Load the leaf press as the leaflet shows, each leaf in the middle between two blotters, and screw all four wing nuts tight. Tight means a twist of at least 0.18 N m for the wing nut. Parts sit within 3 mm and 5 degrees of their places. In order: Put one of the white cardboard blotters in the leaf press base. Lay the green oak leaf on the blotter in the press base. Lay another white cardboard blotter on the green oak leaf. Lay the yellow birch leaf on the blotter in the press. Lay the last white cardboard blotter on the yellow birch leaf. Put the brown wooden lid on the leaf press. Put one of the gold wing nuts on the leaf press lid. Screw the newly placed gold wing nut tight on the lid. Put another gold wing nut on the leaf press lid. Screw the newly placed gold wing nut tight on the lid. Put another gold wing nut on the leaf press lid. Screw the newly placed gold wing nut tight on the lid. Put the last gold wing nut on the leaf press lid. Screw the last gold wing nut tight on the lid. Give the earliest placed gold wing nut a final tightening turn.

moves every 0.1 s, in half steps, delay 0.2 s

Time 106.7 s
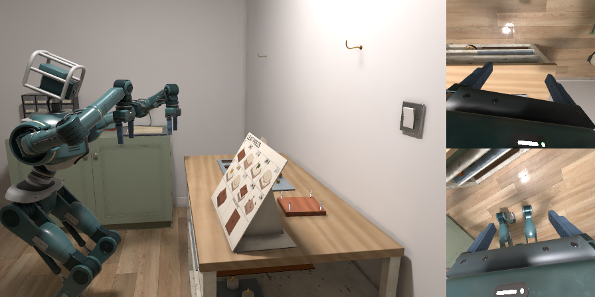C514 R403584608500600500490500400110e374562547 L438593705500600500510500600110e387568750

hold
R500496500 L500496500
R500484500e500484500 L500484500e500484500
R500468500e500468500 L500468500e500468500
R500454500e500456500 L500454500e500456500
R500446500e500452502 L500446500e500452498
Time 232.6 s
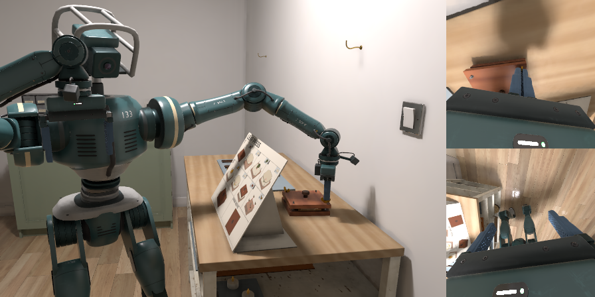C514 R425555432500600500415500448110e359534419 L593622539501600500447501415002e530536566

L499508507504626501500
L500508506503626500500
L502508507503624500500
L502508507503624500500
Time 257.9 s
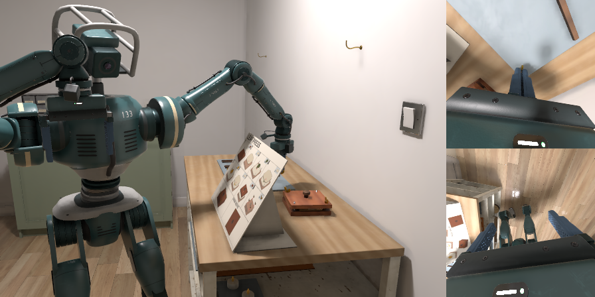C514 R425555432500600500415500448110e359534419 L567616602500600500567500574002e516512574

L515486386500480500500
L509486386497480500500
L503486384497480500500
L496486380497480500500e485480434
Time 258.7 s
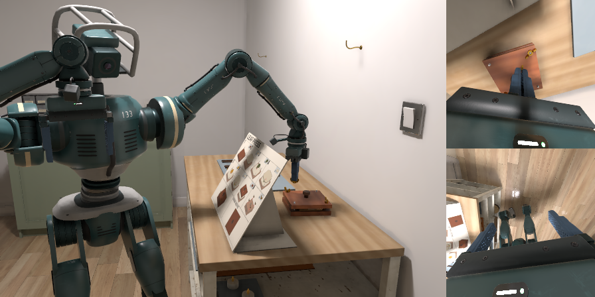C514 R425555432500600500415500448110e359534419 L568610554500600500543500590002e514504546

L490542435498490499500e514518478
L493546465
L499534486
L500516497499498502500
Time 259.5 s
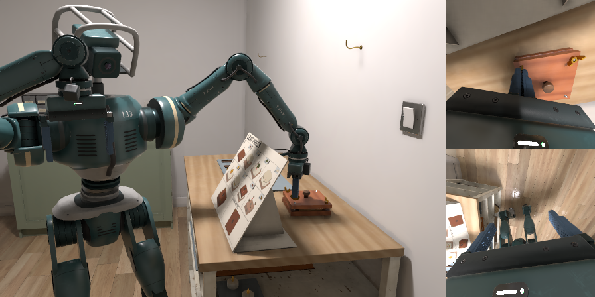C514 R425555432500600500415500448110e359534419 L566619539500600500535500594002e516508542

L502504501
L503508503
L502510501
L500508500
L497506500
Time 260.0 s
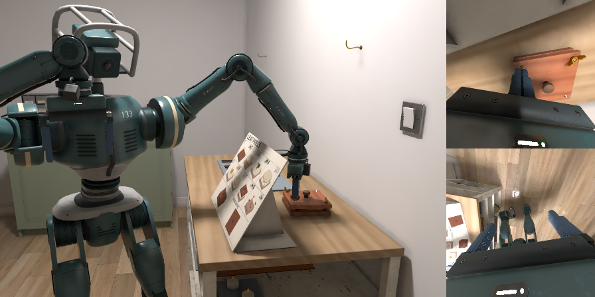C514 R425555432500600500415500448110e359534419 L566620539500600500536500593002e517508542

L496502502
L496502502
L496500502
L496502502
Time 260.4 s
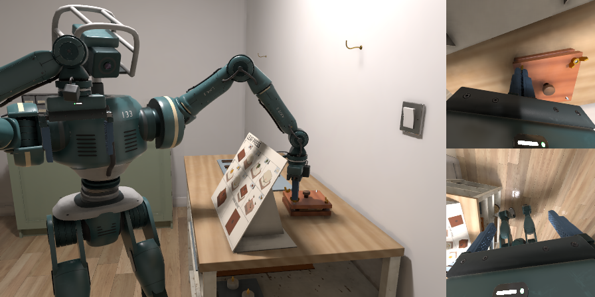C514 R425555432500600500415500448110e359534419 L565621539500600500536500593002e517509542

L500504500
hold
hold
hold
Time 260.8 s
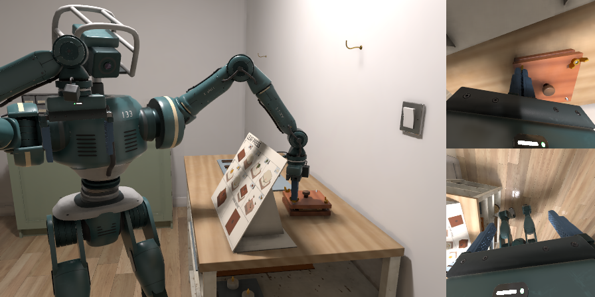C514 R425555432500600500415500448110e359534419 L565622539500600500536500593002e517509542

L501502498500550500500
L501504498500598500500
L501506498500622500500
L501506498500624500500
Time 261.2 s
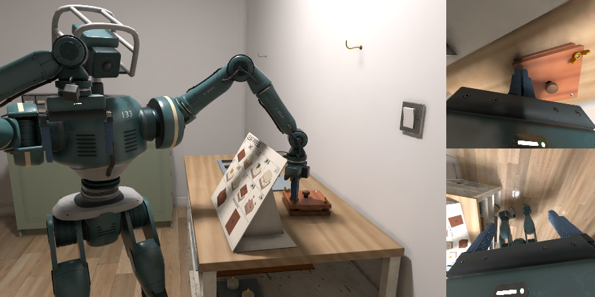C514 R425555432500600500415500448110e359534419 L565622539500600500564500577002e518509546

L501506498500624500500
L503506500500626500500
L503506500500626500500
L503506500500626500500
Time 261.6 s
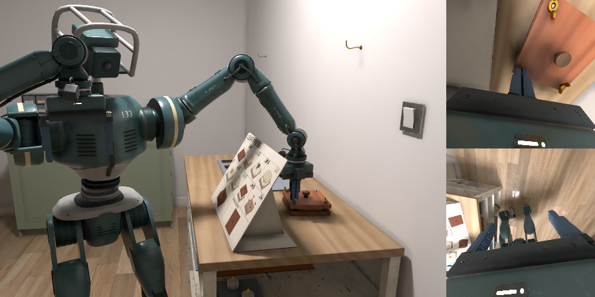C514 R425555432500600500415500448110e359534419 L565622539500600500600500499002e519510557

L503506500500624500500
L503506500500624500500
L503508500500624500500
L503508500498626499500
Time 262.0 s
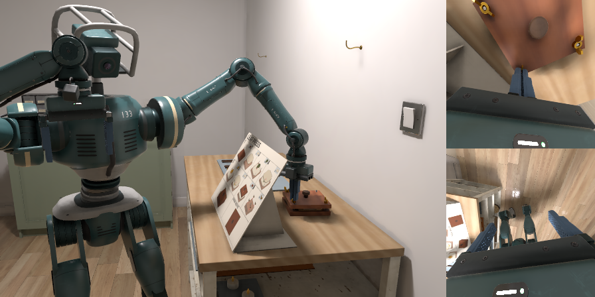C514 R425555432500600500415501448110e359534419 L565622539499600501563501422002e520514567

L503508500498626499500
L503508500500626500500
L503508500500624500500
L503508497499624502500
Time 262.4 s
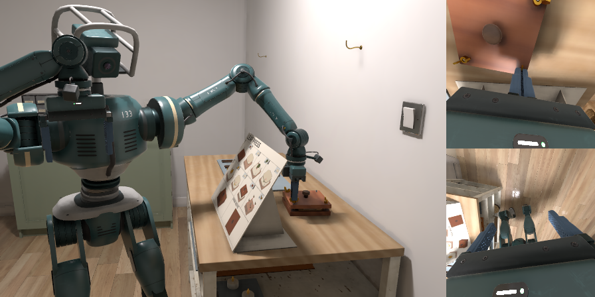C514 R425555432500600500415501448110e359534419 L565622539500600501479501402002e520520577

L503508497499626502500
L504508498500626500500
L503508500500624500500
L503508500500624500500
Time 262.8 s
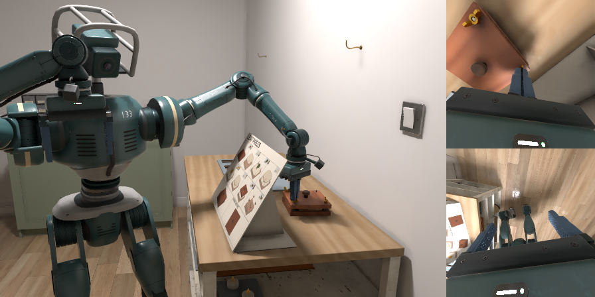C514 R425555432500600500415500448110e359534419 L565622539500600501411501454002e521526584

L501508498500626500500
L501508498500626500500
L501508498500626500500
L501508498500624500500
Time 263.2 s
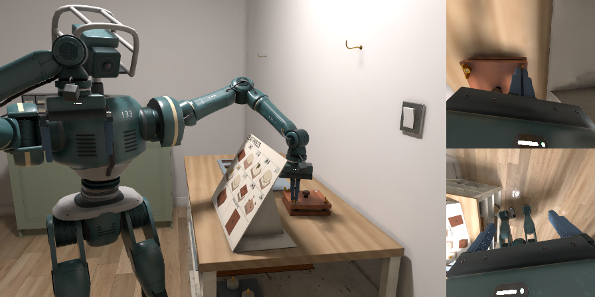C514 R425555432500600500415500448110e359534419 L565622539501600500408501540002e521531588

L500506500500624500500
L500506500500610500540
L499504502500528500500
L499500502500436500500
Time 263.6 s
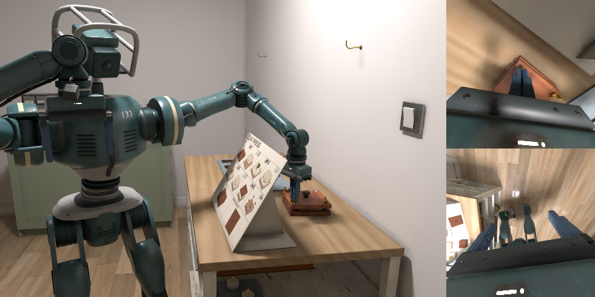C514 R425555432500600500415500448110e359534419 L565622539501600499470501595007e521534590

L497496503500386500500e499478489
L499494502500376500500
L500496500500374500500
L500498500500374500500
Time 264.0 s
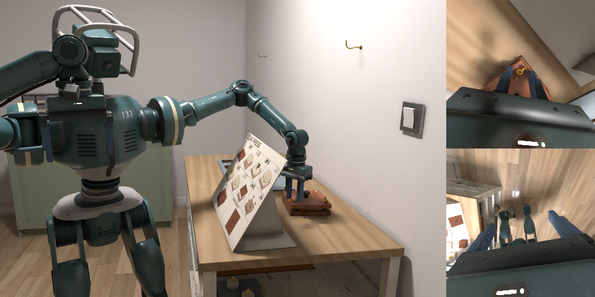C514 R425555432500600500415500448110e359534419 L564622539501600500420500560042e520531588

L502500501500376500500e499476483
L500498500500376500500
L500500500500374500500
L500500500498374499500
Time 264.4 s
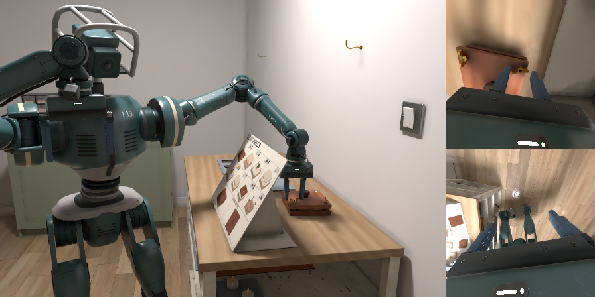C514 R425555432500600500415500448110e359534419 L564621539500600501403500475042e520527585

L502500501498376499500e498468469
L500500500500376500500
L500500500500376500500
L500500500500376500500
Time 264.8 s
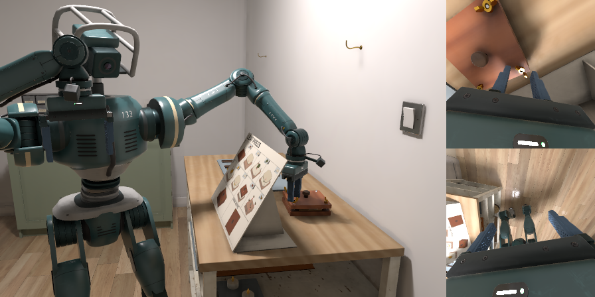C514 R425555432500600500415500448110e359534419 L565622539500600500459500409042e520521579

L499500502500376500500
L500500500500376500500
L500500500500376500500
L500500500500376500500
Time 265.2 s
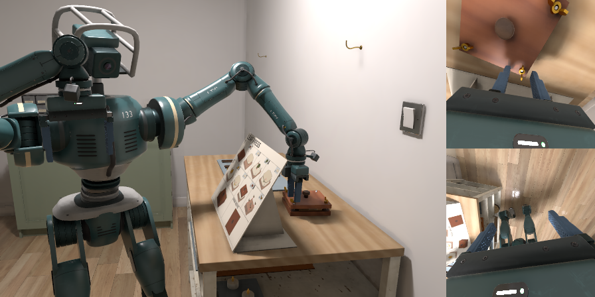C514 R425555432500600500415500448110e359534419 L565622539500600500545500411042e520515570

L500500500500376500500
L500500500500376500500
L500500500500376500500
L500500500500376500500e496488456
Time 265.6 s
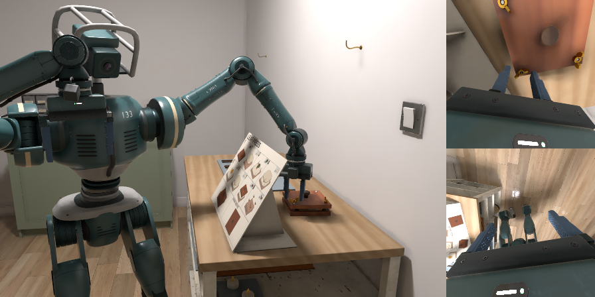C514 R425555432500600500415500448110e359534419 L565622539500600500598500479042e519511560

L498500499500376500500
L500500500498376499500
L500500500500376500500e494496455
L499500502500384500460
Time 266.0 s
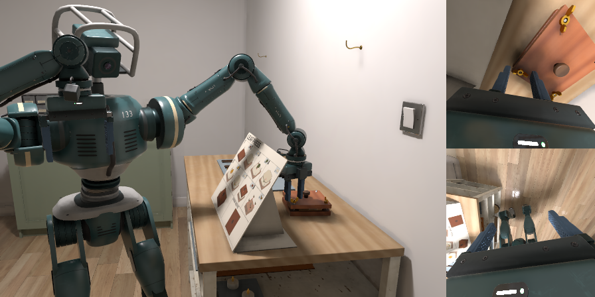C514 R425555432500600500415500448110e359534419 L565622540500600500578500563042e518509549

L500500500500426500460
L500500500500472500464
hold
hold
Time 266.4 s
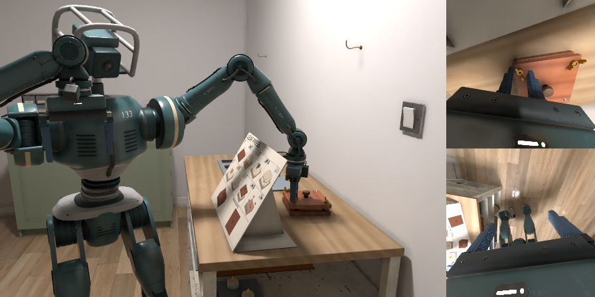C514 R425555432500600500415500448110e359534419 L564622539500600500533500595018e517508543

hold
hold
hold
hold
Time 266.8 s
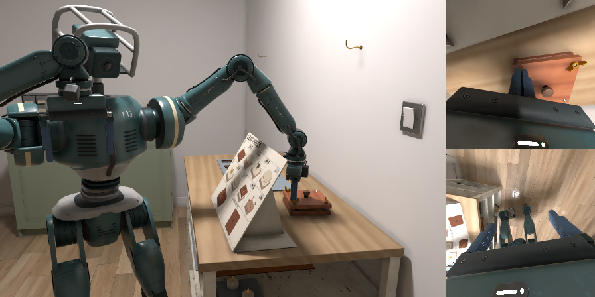C514 R425555432500600500415500448110e359534419 L565622540500600500533500594002e517508543

hold
L498502499500548500500
L498502499499598502500
L498504499499624502500
L500506500499626502500
L498506499500626500500
